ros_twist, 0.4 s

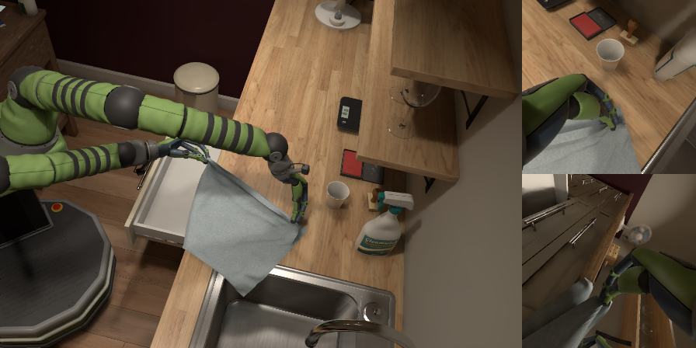R 365 616 945, 73 66 -17, -67 74 0, 0, tips 11 32 146, 21 37 142, 6 46 146. L 697 734 966, 55 -26 -79, 27 -84 47, 0, tips 11 -34 146, 23 -38 142, 5 -44 145. Camera 1200 160 2098, -48 40 -79, 54 84 10

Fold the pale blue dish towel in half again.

right_twist: {linear: {x: -0.005, y: 0.013, z: -0.049}, angular: {x: 0.00, y: 0.00, z: 0.00}}
right_gripper: {position: 0.000}
right_thumb: {thumb_x: 0.000, thumb_y: 0.000, thumb_z: 0.000}
right_index: {index_x: 0.000, index_y: 0.000, index_z: 0.000}
right_middle: {middle_x: 0.000, middle_y: 0.000, middle_z: 0.000}
left_twist: {linear: {x: -0.006, y: 0.019, z: -0.027}, angular: {x: 0.00, y: 0.00, z: 0.00}}
left_gripper: {position: 0.000}
left_thumb: {thumb_x: 0.000, thumb_y: 0.000, thumb_z: 0.000}
left_index: {index_x: 0.000, index_y: 0.000, index_z: 0.000}
left_middle: {middle_x: 0.000, middle_y: 0.000, middle_z: 0.000}
